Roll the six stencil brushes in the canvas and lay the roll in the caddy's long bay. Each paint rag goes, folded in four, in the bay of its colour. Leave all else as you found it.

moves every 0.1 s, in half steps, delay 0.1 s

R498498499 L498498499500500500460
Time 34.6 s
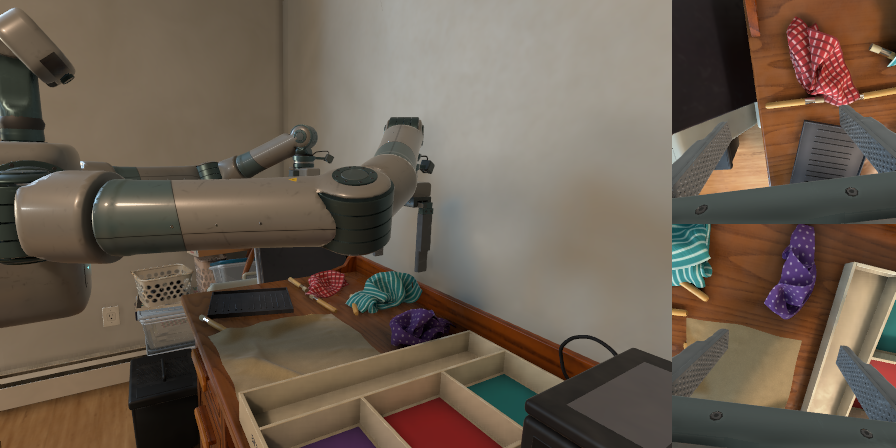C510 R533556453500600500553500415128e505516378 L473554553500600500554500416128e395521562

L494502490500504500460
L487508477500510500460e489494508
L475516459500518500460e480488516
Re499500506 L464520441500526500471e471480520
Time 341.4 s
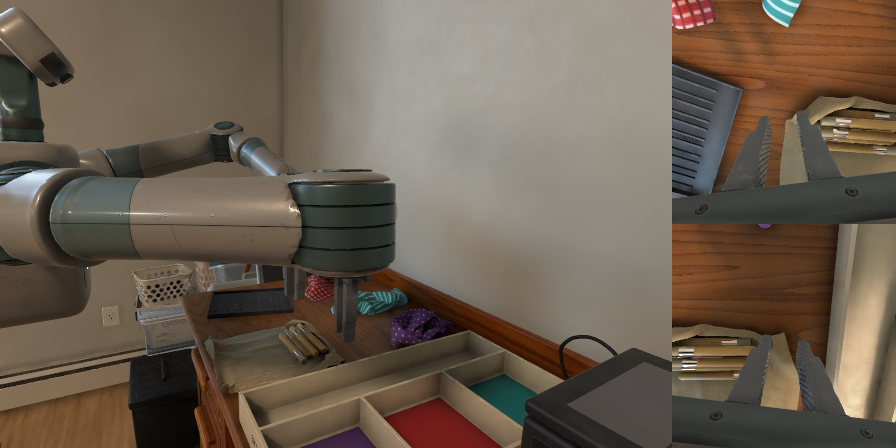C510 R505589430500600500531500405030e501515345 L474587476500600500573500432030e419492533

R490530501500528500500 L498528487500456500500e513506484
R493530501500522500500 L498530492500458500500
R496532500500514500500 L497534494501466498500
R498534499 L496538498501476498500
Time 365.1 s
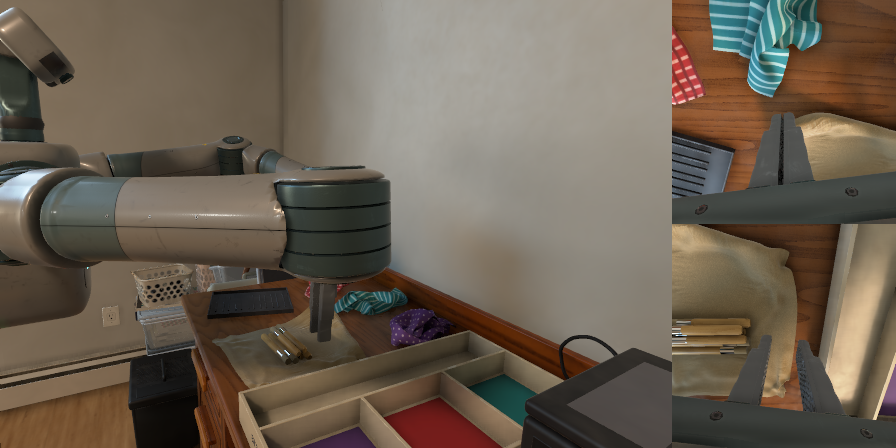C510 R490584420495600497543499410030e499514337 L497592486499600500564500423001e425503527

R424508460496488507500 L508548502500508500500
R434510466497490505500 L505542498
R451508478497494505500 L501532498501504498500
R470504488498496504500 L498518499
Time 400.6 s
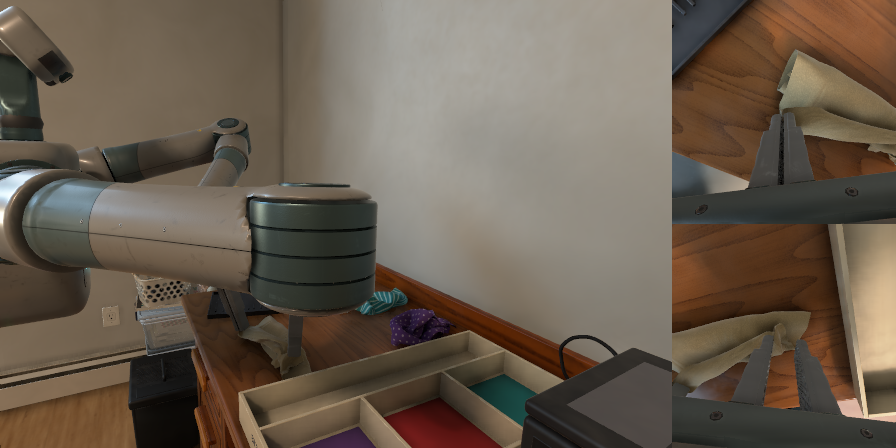C510 R481589419493599511512511401026e495517328 L447598456530595506588475460002e424490524

R503478486497464496500
R504486489496468498500e500486500
R502492492498476499500e500492500
R500496496498486499500
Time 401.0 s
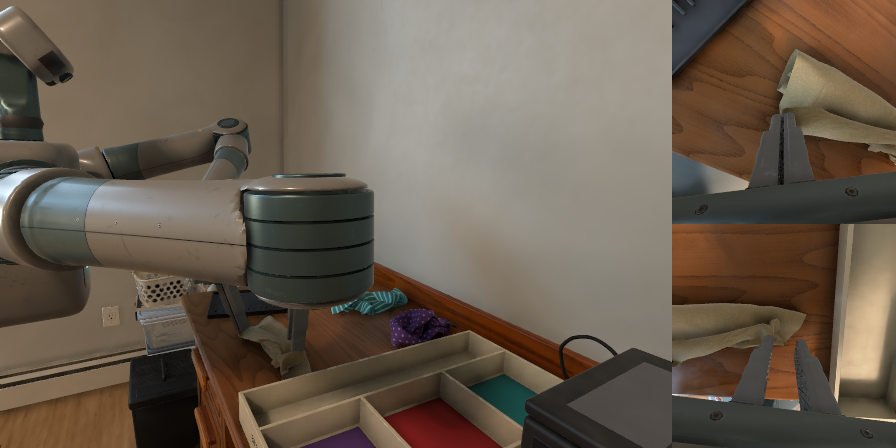C510 R482586417493599508533510406026e494515327 L447598456530595506588475460002e424490524

hold
R498498499
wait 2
R502496501 L497490501502500501500
R508494502 L499478502501502503500
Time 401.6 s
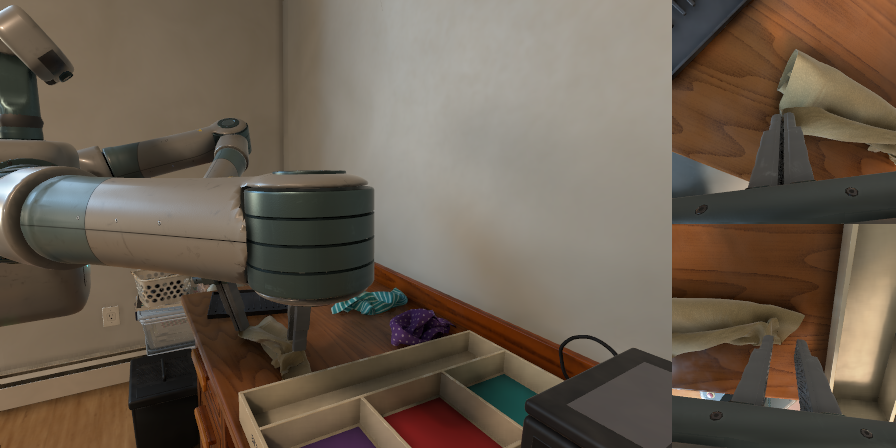C510 R482585416493599507537509408026e494514327 L447598456530595506588475460002e424490524

R513490501499498497500 L502464505501506503500
R516488500499496497500 L502454508500508504500
R519486499499496497500 L506448510501508507500
R523484499498496499500 L509444512501508510500
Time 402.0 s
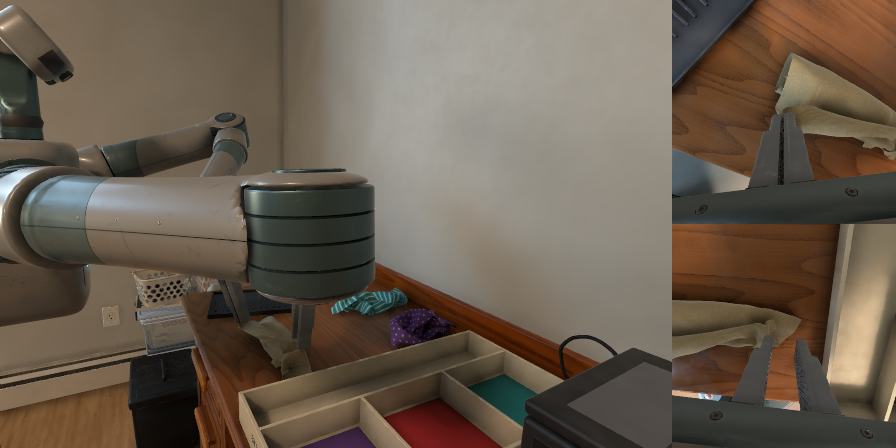C510 R485584416494600507539509408026e494513327 L448591457528596506587477457002e420484526

R525486500496496498500 L511444513501510510500
R527486501497496496500 L514446517500512509500
R526486503497496496500 L519448520498514508500
R523484504 L525448525498514508500
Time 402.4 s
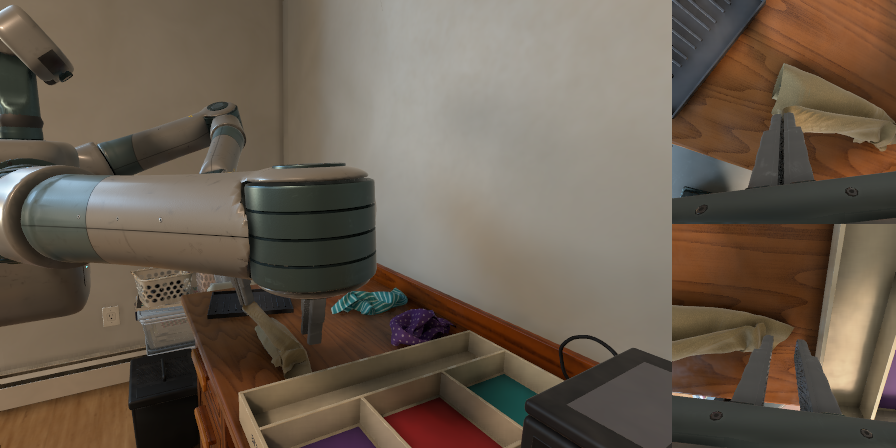C510 R491582416495600505541507409026e495512328 L451581459522597504586483451002e415477530

R522486505499496497500 L531452526500516509500
R521488507497496496500 L535456528500516509500
R522490510497496496500 L538468530500516509500
R523492513 L539476533500516509500
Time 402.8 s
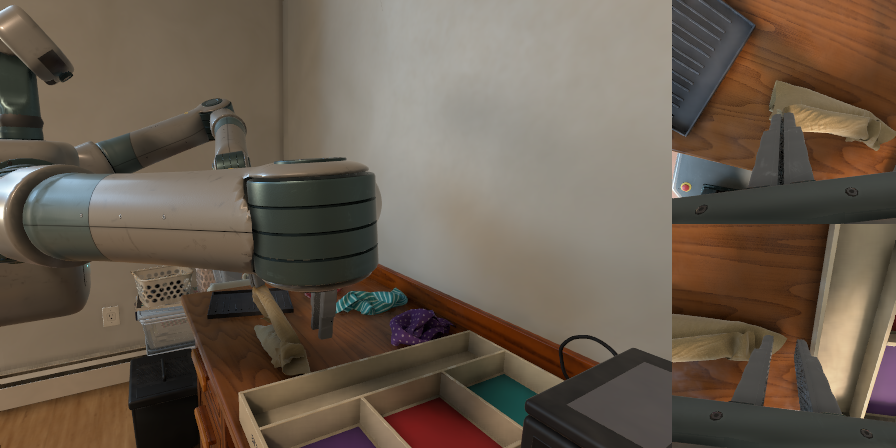C510 R494580417496600504543506410026e495512329 L456574463517599502582487444002e412476534

R523492513499496497500 L541488534500518509500e498518512
R523492513497496496500e507490520 L543494535500522509500e503524511
R521490512 L544498536500524509500e506530510
R523490513496498498500 L546500537500524509500e513534505
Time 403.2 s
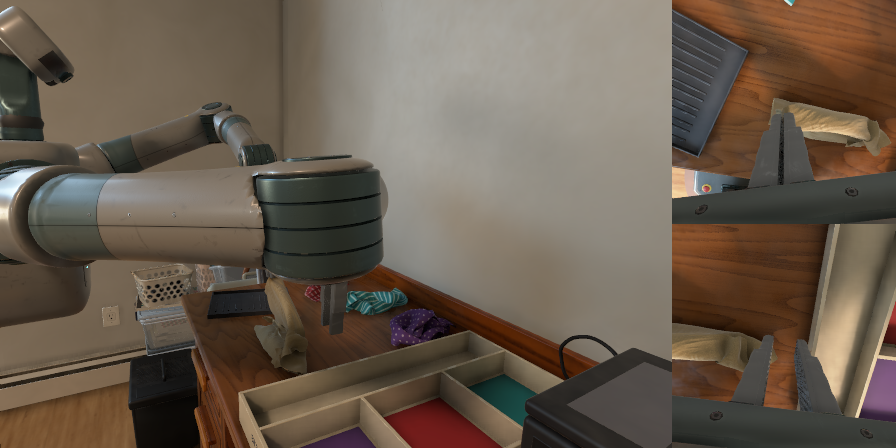C510 R499579419497600503545504411026e497511332 L464571469511599500575492435002e411479537

R523492513496498498500 L547502535500522509500e515534501
R525492513 L546502532500522509500e518532496
R524494515499498497500 L544508531502520505500e521530491
R524494515499496497500 L541516529503518504500e523530487
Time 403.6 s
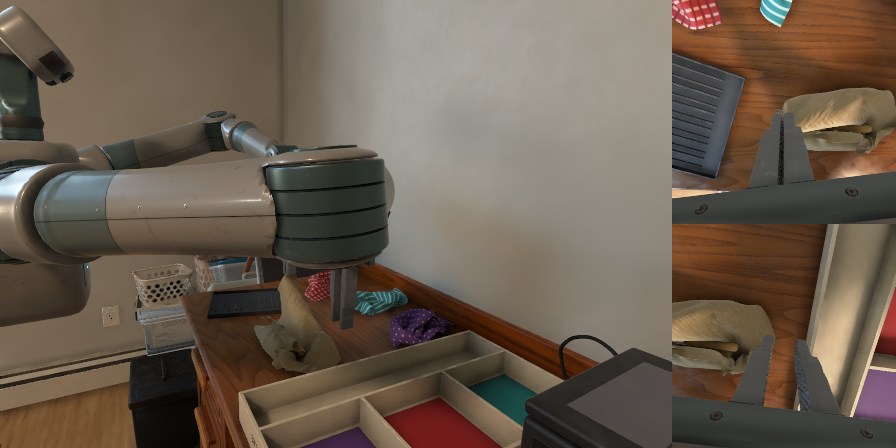C510 R504577421498600501546502411026e498509336 L473571476504600498565496424002e413485537

R520496513497496496500 L537524527504516505500e522530485
R517496514 L532528524504514505500
R514498512 L524524518504512502500
R511496508 L516516513502508501500
